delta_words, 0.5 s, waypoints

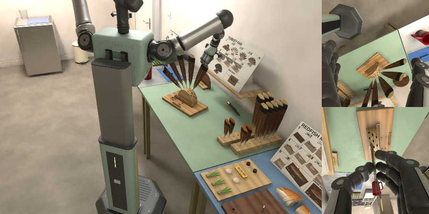R 330 732 1701, -24 96 12, -76 -11 -64, 1, tips 0 -11 145, 23 9 147, 0 8 146, -23 7 147. L -248 556 1852, 0 100 -1, 17 0 99, 126, tips 0 76 145, 23 -74 147, 0 -74 147, -23 -74 147. Base. Camera 1120, 1 54 84, 100 -1 0

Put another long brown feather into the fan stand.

R right 0 open 18t500490500i500510500m500509500r500510500 L right 0 tipaway 0 B500500500
